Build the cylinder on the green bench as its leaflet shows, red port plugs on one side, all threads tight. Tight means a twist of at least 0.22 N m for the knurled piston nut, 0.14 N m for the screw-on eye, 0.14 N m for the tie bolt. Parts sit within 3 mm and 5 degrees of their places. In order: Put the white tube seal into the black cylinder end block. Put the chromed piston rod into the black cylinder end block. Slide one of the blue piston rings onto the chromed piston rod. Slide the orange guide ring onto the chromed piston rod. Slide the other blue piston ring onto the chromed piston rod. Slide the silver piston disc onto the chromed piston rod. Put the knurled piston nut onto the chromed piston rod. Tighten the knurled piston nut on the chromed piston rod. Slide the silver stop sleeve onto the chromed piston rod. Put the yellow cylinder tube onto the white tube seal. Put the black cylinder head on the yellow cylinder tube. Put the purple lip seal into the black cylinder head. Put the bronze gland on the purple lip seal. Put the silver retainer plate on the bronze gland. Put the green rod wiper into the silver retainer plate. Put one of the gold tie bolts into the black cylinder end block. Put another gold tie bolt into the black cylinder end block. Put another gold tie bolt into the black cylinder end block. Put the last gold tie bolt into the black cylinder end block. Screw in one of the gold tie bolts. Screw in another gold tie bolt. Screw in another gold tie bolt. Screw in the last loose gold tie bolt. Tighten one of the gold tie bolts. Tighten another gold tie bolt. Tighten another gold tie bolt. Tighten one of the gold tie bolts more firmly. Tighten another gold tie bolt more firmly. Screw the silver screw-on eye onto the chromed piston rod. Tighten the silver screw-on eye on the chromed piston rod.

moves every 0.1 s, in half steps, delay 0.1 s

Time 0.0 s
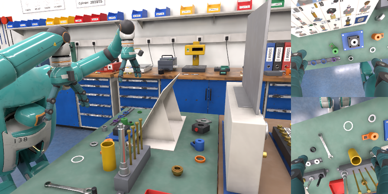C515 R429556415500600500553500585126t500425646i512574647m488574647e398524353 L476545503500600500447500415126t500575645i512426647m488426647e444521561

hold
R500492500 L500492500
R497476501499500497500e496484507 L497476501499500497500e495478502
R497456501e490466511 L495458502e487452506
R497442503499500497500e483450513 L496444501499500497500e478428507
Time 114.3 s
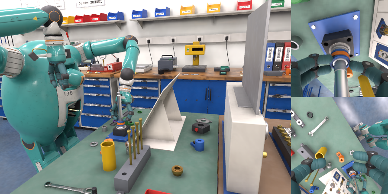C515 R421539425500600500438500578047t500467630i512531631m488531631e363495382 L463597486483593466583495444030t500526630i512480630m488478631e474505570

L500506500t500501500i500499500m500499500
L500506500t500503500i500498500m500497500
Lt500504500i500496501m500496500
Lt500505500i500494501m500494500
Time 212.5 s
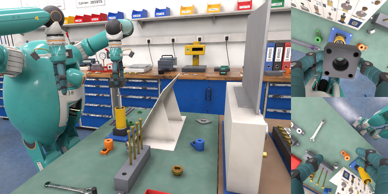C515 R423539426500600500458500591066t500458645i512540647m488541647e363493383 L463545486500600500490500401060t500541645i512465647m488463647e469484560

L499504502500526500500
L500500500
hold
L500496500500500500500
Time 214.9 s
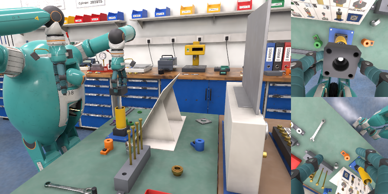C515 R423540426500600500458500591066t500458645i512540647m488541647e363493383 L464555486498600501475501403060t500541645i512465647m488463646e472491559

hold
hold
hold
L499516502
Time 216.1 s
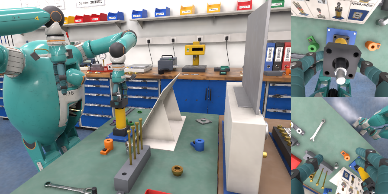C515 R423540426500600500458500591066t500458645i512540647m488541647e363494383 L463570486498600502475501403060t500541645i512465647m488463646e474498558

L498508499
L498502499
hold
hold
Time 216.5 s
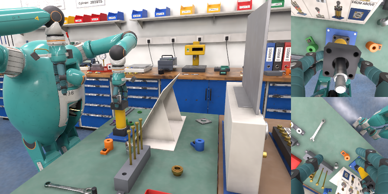C515 R423540426500600500458500591066t500458645i512540647m488541647e363494383 L464573486498600502475501403060t500541645i512465647m488463646e474499558

L500494500
hold
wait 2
L498500499t500478496i500516497m500517496
L498502499t500496500i500503500m500503500
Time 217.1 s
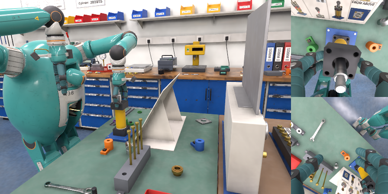C515 R423540426500600500458500591066t500458645i512540647m488541647e363494383 L464573486497600502475501403060t500541645i512465647m488463646e474499558

L499502502t500501500i500499500m500499500
Lt500503500i500498500m500498500
Lt500503500i500497500m500497500
R500500500 Lt500506500i500492500m500493500
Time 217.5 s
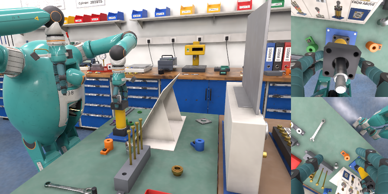C515 R423540426500600500458500591066t500458645i512540647m488541647e363494383 L464573486497600501475501403065t500544645i512463647m488461646e474499558

Lt500507500i500490500m500492500
L500500500t500504500m500494500
Lt500500501
Lt500498500
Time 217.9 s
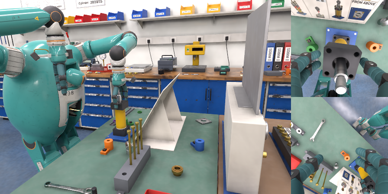C515 R423540426500600500458500591066t500458645i512540647m488541647e363494383 L464573486497600502475501403079t500550645i512453647m488453646e474499558

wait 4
Rt500499500i500502500m500501500
Rt500492502i500508502m500508502
Rt500483503i500518502m500520502
Rt500474501i500528500m500524501
Rt500477499i500521499m500522499
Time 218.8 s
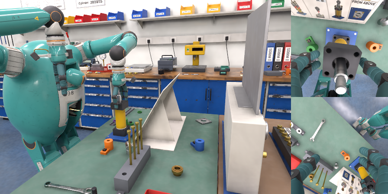C515 R423540426500600500458500591089t500446648i512552649m488553649e363494383 L464573486497600502475501403078t500548645i512453647m488453646e474499558

Ri500517498m500517498
Rt500490497
hold
Rt500497499
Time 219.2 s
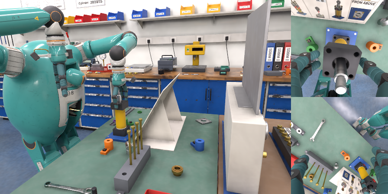C515 R423540426500600500458500591126t500426646i512574647m488574647e363494383 L464573486498600502475501403078t500548645i512453647m488453646e474499558

Lt500501500m500499500
Lt500507502i500494501m500494502
Lt500513502i500484501m500485502
Lt500521501i500479500m500482501
Lt500519499i500480499m500483499
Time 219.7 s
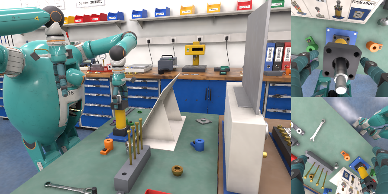C515 R423540426500600500458500591126t500424645i512574647m488574647e363494383 L464573486498600502475501403090t500554647i512447648m488447648e474499558

Li500487498m500486498
Lt500508498
Lt500504499
Li500499500
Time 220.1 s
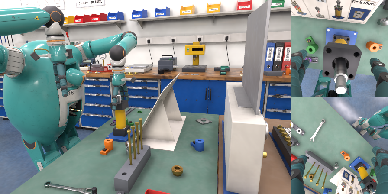C515 R423540426500600500458500591126t500424645i512574647m488574647e363494383 L464573486498600502475501403126t500573646i512427647m488428647e474499558

L500490500500494500500t500491500i500507500m500507500
L500464500500482500500t500487500i500513500m500512500
L498436506500468500500m500512500
L494420517501454498500t500491500i500511500m500511500
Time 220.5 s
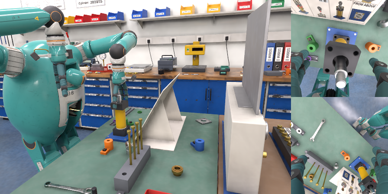C515 R423540426500600500458500591126t500424645i512574647m488574647e363494383 L464570486497600501481501402117t500567646i512433647m488433647e473497558

L488424536501444498500t500493500i500512500m500511500
L480448565502442501500t500494500i500512500m500511500
L473474586502444501500t500494500i500511500m500511500
L468492595500448500500t500494499i500512495m500511497e485472588
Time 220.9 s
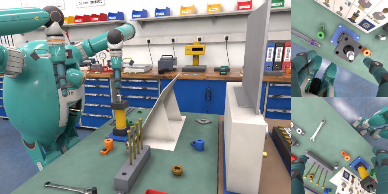C515 R423540426500600500458500591126t500424645i512574647m488574647e363494383 L461555494498600501521501402093t500557646i512448647m488447647e471487568

L468500595500450500500t500493500i500512491m500511493
L467504592502450501500t500492500i500513486m500512488
L470520581502448501500t500491497i500512488m500512486
L481554555502448501500t500491494i500509492m500511490
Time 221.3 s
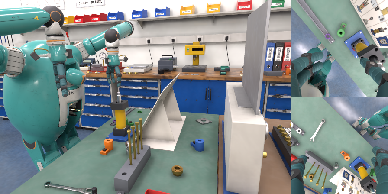C515 R423540426500600500458500591126t500424645i512574647m488574647e363494383 L454554515499600500557501418070t500550646i512464638m488462640e467482588

L489584532502450501500t500491491i500503497m500503495
L493594521503452499500t500489487i500503499m500503498e516534497
L492596518501452498500t500489489m500502500e516536491
L492598516501450498500t500491494i500501500m500501500
